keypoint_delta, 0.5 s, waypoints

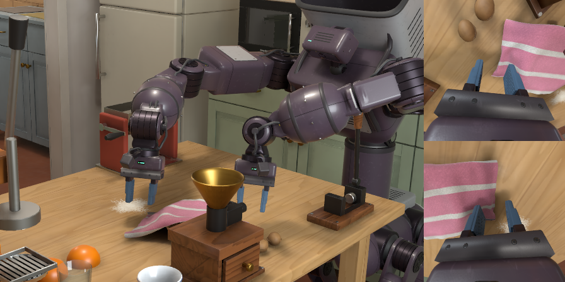R -151 613 1531, -6 97 -23, -99 -4 11, 42. L 110 610 1497, -8 96 -25, -99 -5 12, 42. Camera 682, 1 29 96, 100 -3 0

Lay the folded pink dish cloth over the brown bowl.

R500440512499500499499500499 L502441512
